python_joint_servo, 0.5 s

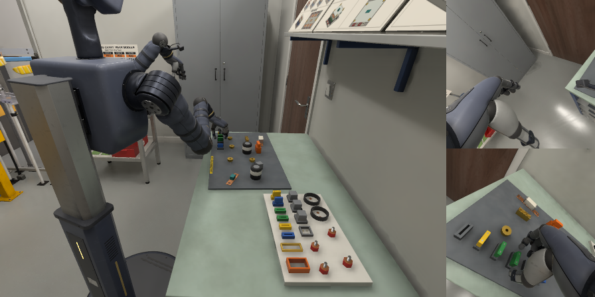R joints 36 5 -29 80 -17 -109 82, 599 -190 47, 0 0 -100, 41 -91 0, 26, tips 15 18 124, 15 75 126, 6 43 74, -10 40 66, -22 39 59. L joints 72 11 -39 91 30 -111 41, 616 70 340, 0 0 -100, -100 0 0, 96, tips 15 12 123, 21 -106 124, 4 -106 125, -13 -107 122, -28 -104 102. Torso joints 790. Base. Camera -479 -664 572, 82 35 -45, 39 -92 0
right.servo_j([0.636, 0.083, -0.515, 1.395, -0.304, -1.904, 1.439])
right.gripper.move(0.026)
right.move_thumb(0.015, 0.018, 0.124)
right.move_index(0.015, 0.075, 0.126)
right.move_middle(0.006, 0.043, 0.074)
right.move_ring(-0.010, 0.040, 0.066)
right.move_little(-0.022, 0.039, 0.059)
left.servo_j([1.251, 0.183, -0.678, 1.580, 0.532, -1.936, 0.723])
left.gripper.move(0.096)
left.move_thumb(0.015, 0.012, 0.123)
left.move_index(0.021, -0.106, 0.124)
left.move_middle(0.004, -0.106, 0.125)
left.move_ring(-0.013, -0.107, 0.122)
left.move_little(-0.028, -0.104, 0.102)
torso.move(0.790)
base.move(0.000, 0.000, 0.000)

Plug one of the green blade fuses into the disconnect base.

right.servo_j([0.631, 0.081, -0.515, 1.387, -0.306, -1.892, 1.445])
right.gripper.move(0.020)
right.move_thumb(0.015, 0.023, 0.124)
right.move_index(0.015, 0.070, 0.126)
right.move_middle(0.006, 0.044, 0.073)
right.move_little(-0.021, 0.040, 0.059)
